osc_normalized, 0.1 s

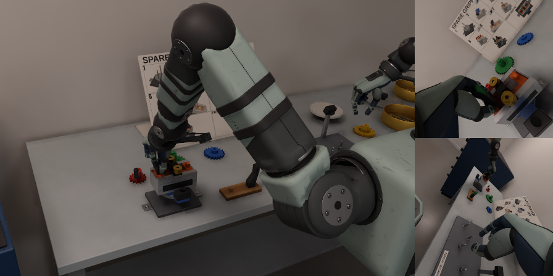R 431 -281 1018, 0 -1 -100, 42 91 -1, 10, tips 12 23 104, 12 56 105, 5 37 62, -8 34 55. L 498 298 938, 3 -1 -100, -100 2 -3, 13, tips 12 -24 105, 21 -50 105, 6 -50 106, -9 -37 47. Base. Camera -292 611 1520, 75 -42 -51, -46 -89 6

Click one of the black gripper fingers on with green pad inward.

[0.000, 0.000, 0.000, 0.000, 0.000, 0.000, 0.75, 0.000, 0.000, 0.000, 0.000, 0.000, 0.000, 0.000, 0.000, 0.000, 0.000, 0.000, 0.000, 0.000, -0.004, -0.006, 0.000, 0.000, 0.000, 1.00, -0.001, -0.004, -0.006, 0.000, 0.000, 0.000, 0.000, 0.000, 0.000, 0.000, 0.000, 0.000, 0.000, 0.000, 0.000]
